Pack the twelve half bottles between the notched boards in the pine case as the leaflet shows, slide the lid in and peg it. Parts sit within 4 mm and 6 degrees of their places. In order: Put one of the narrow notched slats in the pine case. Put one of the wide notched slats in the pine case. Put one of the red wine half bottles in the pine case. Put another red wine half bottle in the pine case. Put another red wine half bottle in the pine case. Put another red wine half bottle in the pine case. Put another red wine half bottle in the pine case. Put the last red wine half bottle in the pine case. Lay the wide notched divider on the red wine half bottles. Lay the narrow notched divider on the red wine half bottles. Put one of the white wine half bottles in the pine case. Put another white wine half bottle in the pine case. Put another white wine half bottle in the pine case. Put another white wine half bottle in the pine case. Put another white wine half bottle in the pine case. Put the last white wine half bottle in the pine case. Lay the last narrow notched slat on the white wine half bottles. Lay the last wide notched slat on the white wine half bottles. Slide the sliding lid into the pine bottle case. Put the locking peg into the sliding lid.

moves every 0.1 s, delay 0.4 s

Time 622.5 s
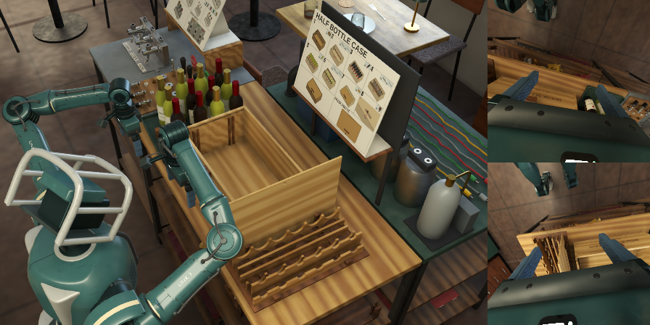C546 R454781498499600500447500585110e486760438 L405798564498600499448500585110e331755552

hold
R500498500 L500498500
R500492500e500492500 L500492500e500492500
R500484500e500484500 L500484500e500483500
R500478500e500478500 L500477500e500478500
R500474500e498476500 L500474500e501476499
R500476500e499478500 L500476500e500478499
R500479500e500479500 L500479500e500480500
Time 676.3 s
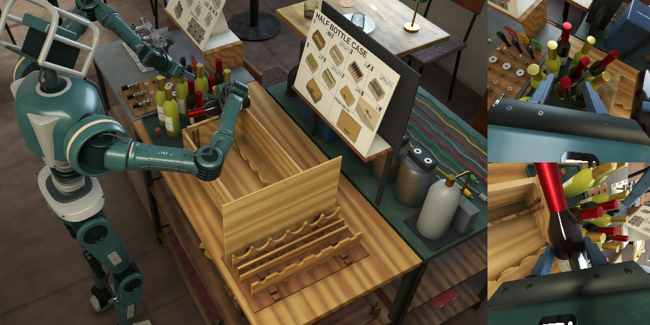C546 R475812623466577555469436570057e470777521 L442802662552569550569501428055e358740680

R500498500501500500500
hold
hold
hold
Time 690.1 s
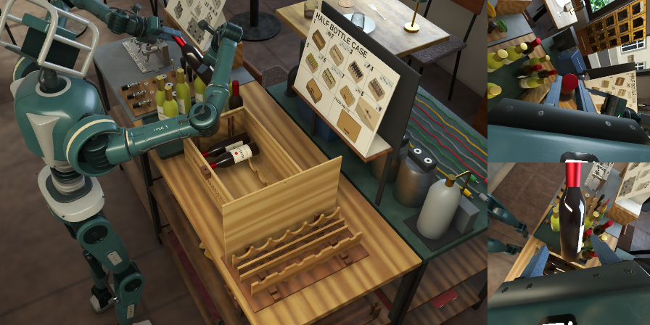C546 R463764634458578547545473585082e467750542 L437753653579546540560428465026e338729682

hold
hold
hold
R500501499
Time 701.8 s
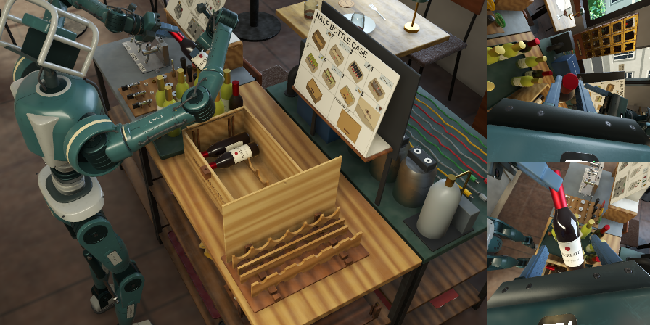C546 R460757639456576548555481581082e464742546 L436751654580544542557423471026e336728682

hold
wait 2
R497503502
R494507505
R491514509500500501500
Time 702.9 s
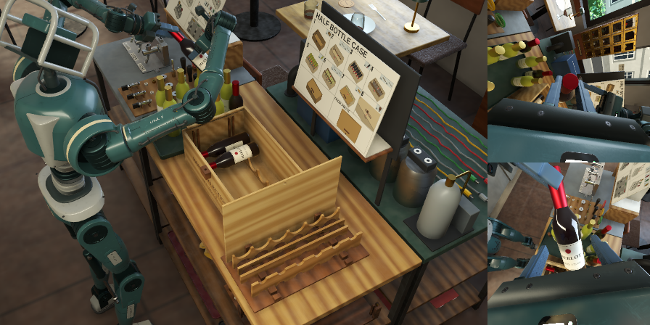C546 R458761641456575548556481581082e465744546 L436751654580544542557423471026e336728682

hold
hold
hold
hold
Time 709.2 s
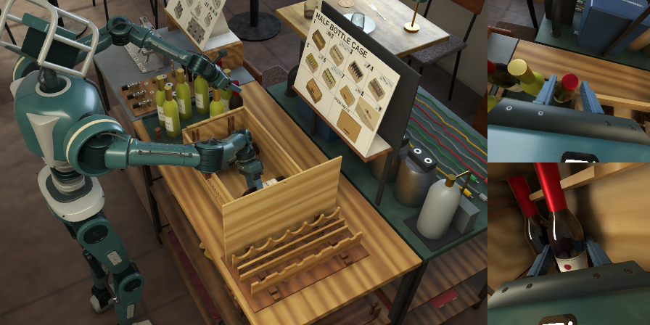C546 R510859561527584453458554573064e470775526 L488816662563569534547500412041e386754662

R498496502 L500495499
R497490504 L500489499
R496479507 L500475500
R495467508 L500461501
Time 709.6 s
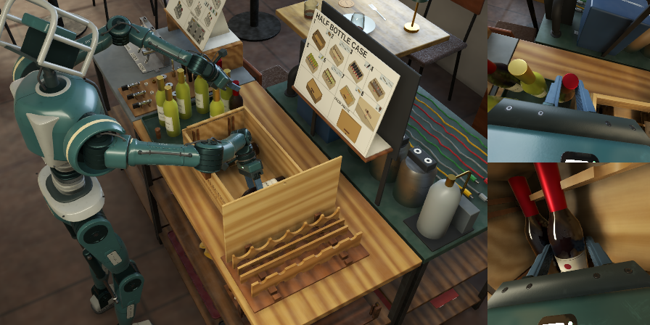C546 R510859561527584453458554573064e470775526 L488816662563569534547500412026e386754662

R495454507 L499448500e494475500
R496444504 L500441499e494471497
R498438502501501501500 L499439498500499498500e493471496
R498438502502502501518 L497441498499498496500e491474498
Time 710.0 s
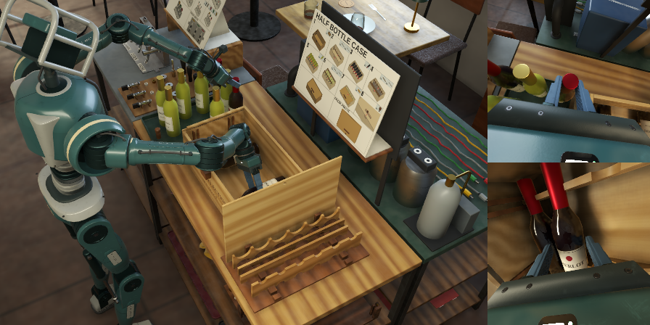C546 R508850564527584453458554573064e471771525 L488807662562570534547501412026e385750663

R495444508505505503500 L492446499495495492500e485477505
R492451517510510507500 L485451498491491488500e478478511
R490458528515516510500 L475457497487487484500e469479517
R488463538519519512500 L465464496485485482500e462481521
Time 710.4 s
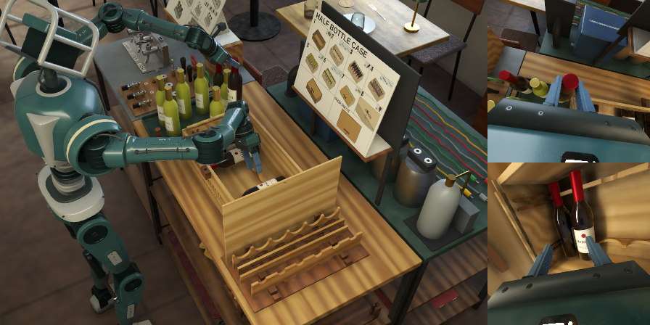C546 R507828566526585454459553574064e471761522 L487785661562570534548500412026e383740662

R485464546520521513500 L455470494484485482500e456484523
R481461550519522514500 L447473493484485482500
R477460550518522514500 L443478492484485481500
R474459548517521514500 L442481491484485482500
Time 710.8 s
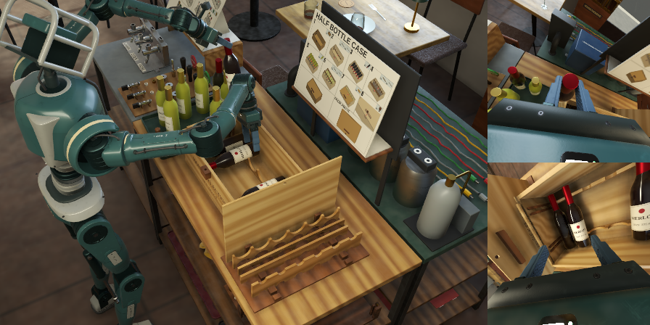C546 R503805577505595471471530591082e470752523 L477764660572561534560472425026e368729669

R470460548515520513500 L444485491484486483500
R467462547513519513500e495489516 L451487493485487485500e463503511
R464461547512518513500 L464491496487490489500e473502507
R461460545511518513500 L477494497491494492500e483502504
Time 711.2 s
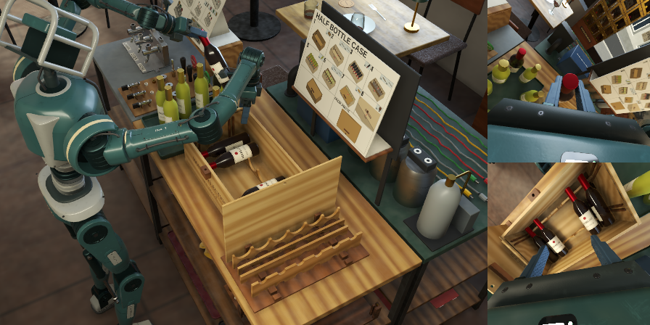C546 R495790596482598497497503600082e469750531 L456756657578550537562443446026e353726676

R459464545511518513500 L490497498496497495500
R458467546510517513500
R463472540509514512500 L500498500
R470477532507511510500
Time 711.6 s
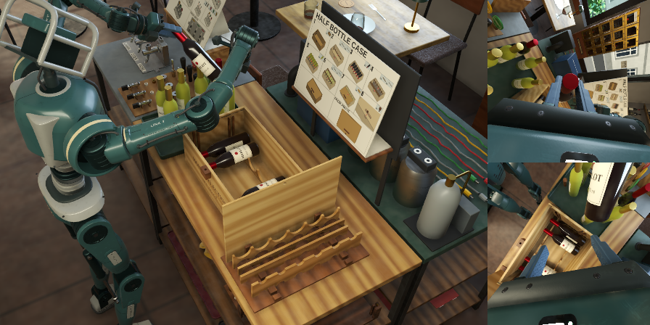C546 R480773616466591523526486596082e467745539 L437751654580545541558425469026e337727681

R481485520505507507500
R491493510503503503500
R497498503501501501500
hold
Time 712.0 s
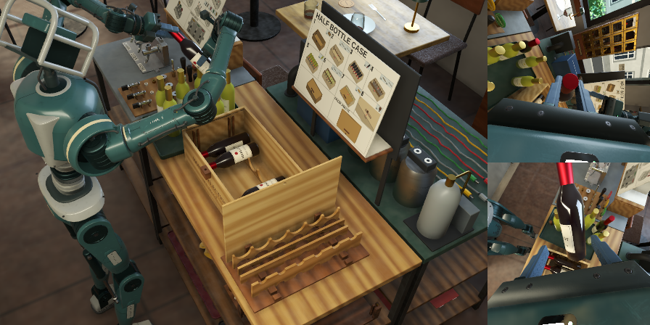C546 R463760635458579544550481584082e465743544 L436751654580544542558423471026e335727682

hold
hold
hold
R501501499
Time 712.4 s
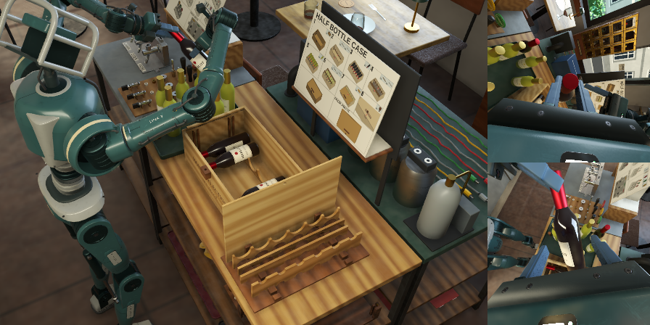C546 R459757639456576548555481581082e464742546 L436751654580544542557423471026e335727682

R501502498
hold
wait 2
R498503502500501501500
R496507504501501502500
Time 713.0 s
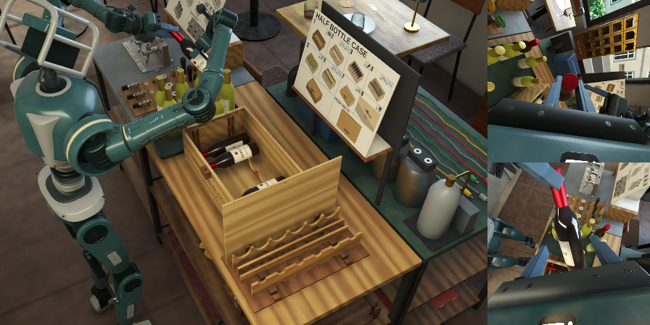C546 R460758639456576548555481581082e464743546 L436751654580544542557423471026e335727682

R493513508501500502500
R490518511501500502500
R488520513
R488519512
R490514509
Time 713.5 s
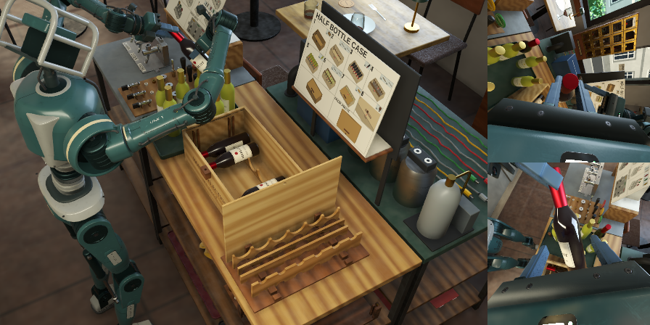C546 R459760640455575549556481580082e465745546 L436751654580544542557423471026e335727682

R494508505500500500465
R497504502
hold
hold
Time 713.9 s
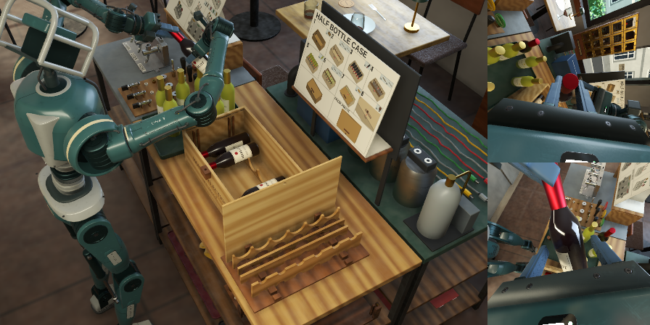C546 R454767645454574549557481580082e465748548 L436751654580544542557423471026e335727682

hold
hold
L500498500499500497514
hold
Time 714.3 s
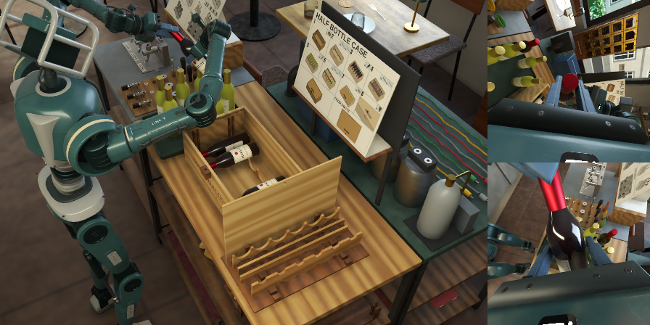C546 R453770646454574549557482580059e465749549 L436751654580544542557423471026e335727682

hold
hold
R500496499 L499501499
R503499498 L496499497
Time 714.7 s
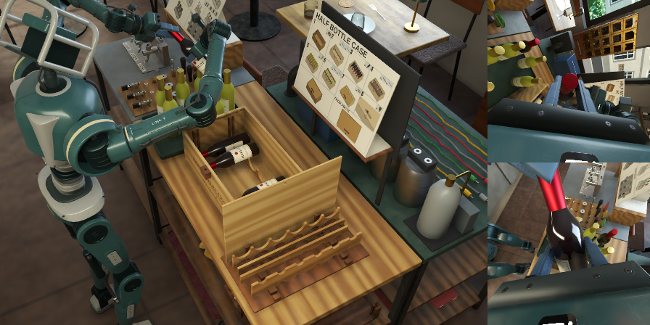C546 R453771646454574549557482580057e465750549 L436750654580543541556422472037e335727682

R507504495500499499500 L492498496500500501515
R514511487498497497500 L492500499502500504500
R520517479495494494500 L495505505504500508500
R525522469492489490500 L507517516507501513500
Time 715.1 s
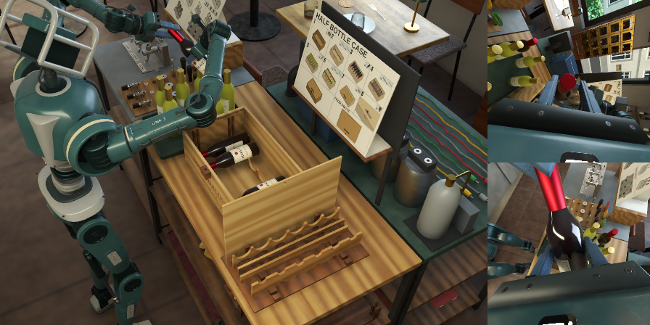C546 R453770646454574549556482580057e465750549 L436751654581542541555422472040e335727682

R529525461489484486500 L518530527509502518500
R532526455488481484500 L527538535510502520500
R532525452487479484500e502494489 L532541539510502520500e532506495
R530524450487478484500e503494486 L534543540510502519500e536508494
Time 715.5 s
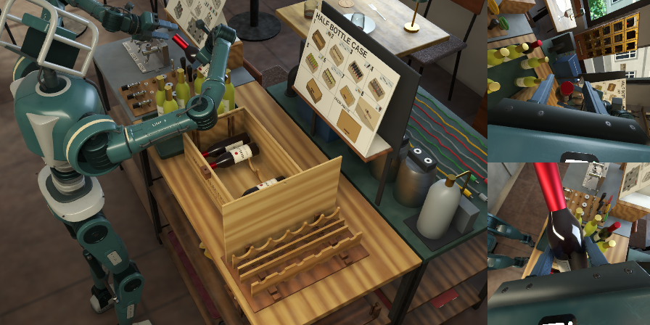C546 R458775641455578544552482584057e466751547 L433751654578546542560426470055e334726682

R529523450488477484500e504496484 L534543540510502518500e539511492
R529524450487477484500 L533544541510502517500e541515490
R530524451486478485500 L532544539510502517500
R530522453485478485500 L530545535510503516500
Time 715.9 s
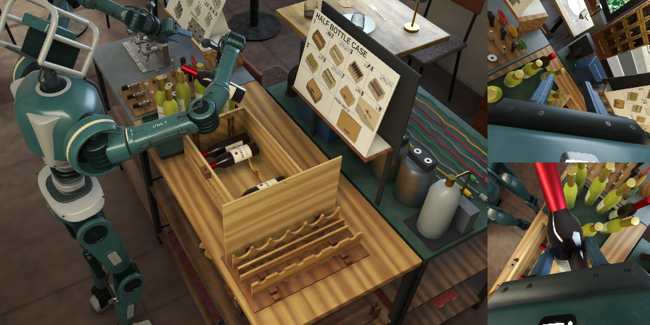C546 R472787623465592519524489597057e467750543 L444766669564560548577451459055e344729681

R529521455484479485500 L527543529509503514500
R527519457482480486500 L519536521506502511500
R524518460481482487500 L511526512504501507500
R520518467482485488500 L504515506
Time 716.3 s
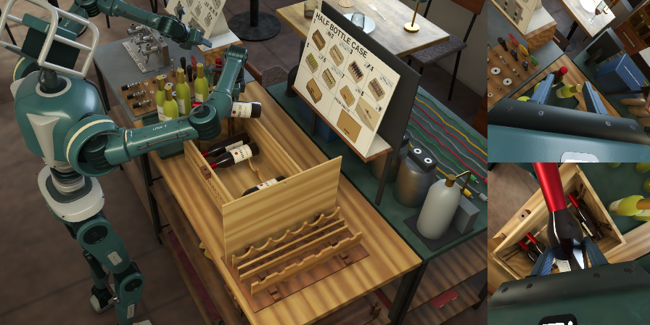C546 R485798602486599492489507599057e469750535 L459786686548568556585480451055e362735676

R515519476485488491500 L500506502
R508518486489492494500 L499501500
R502516494494496496500
R500509498
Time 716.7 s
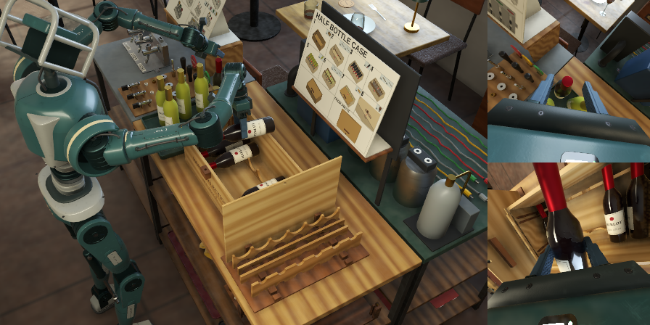C546 R498809581515592463463540584057e470752528 L468803696537570561585501448055e376746671

R500502499
hold
hold
hold
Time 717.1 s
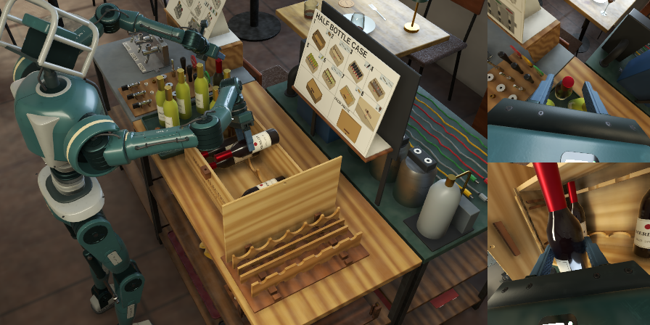C546 R501817576525585453458553573057e470754529 L468803696537569562585501448055e376746671

hold
hold
R499497502
R499496502
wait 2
R500499500
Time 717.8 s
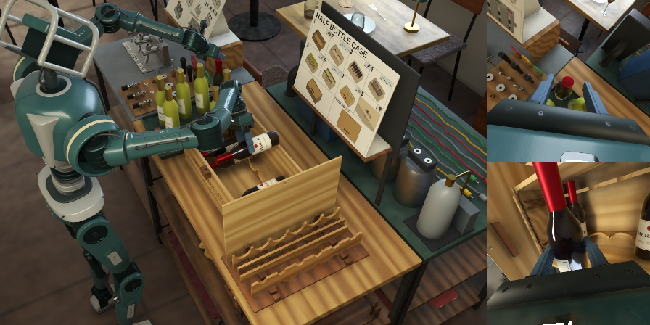C546 R501818576526584453458554573057e470755529 L468803696537569562585501448055e376746671

R500505500 L500501501
R501514501 L500503501
R501528501 L501504501
R501540501 L501505501
R500549500 L501508501
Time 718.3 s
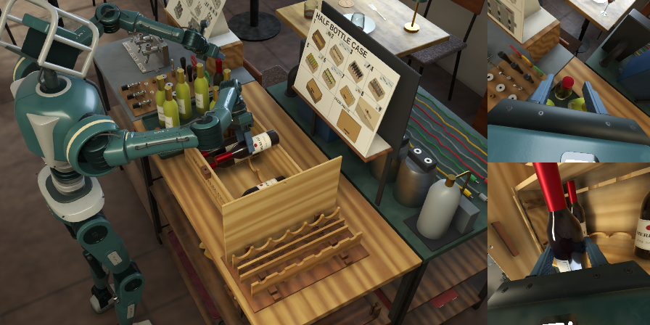C546 R501818576526584453458554573057e470755529 L468803696537569562585501448055e376747671

R500551500 L502510502
R500548501 L502512503e505504497
R500543501500500499500 L501513503
R499532501 L502512503
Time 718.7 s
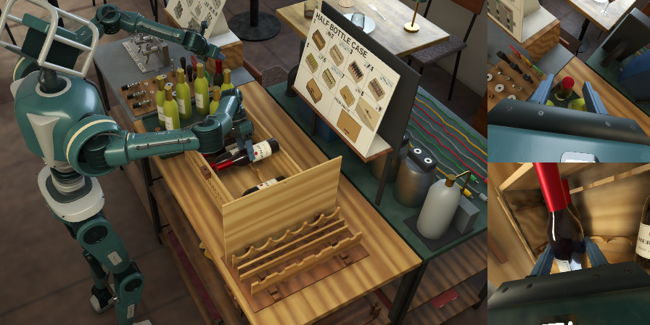C546 R502830576526584453458554573057e471761531 L468805697537569562585501448055e376748671

R499522501 L501511503
R500512501 L501509502
R500507500 L500507501
R500502501 L500505501
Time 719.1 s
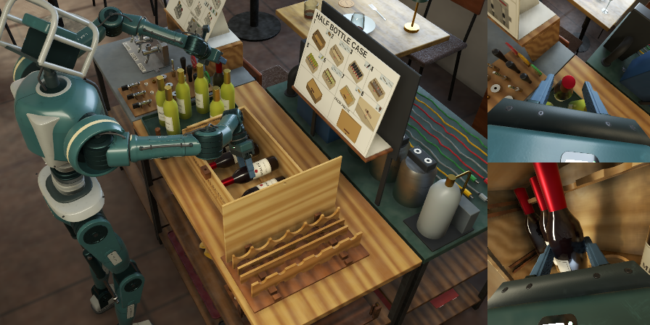C546 R502854576526584452458554573057e469774537 L469811698537569562585501448055e378751670

R499499501500500499515 L500503501500500500461
R498498501500500500507 L500502500
hold
R500501499
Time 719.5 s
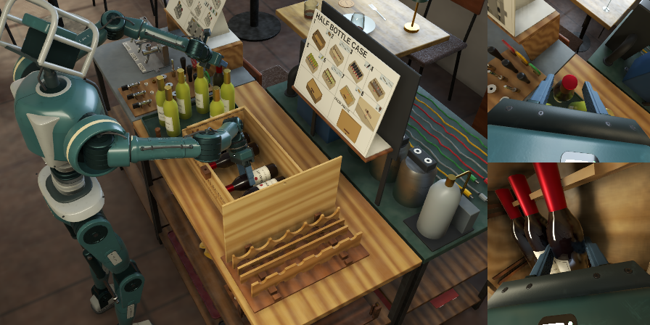C546 R502859576526584452458554573057e469777538 L470814699537569562585501448055e379753669

hold
hold
R499500500 L500499500
R498496502 L500495500
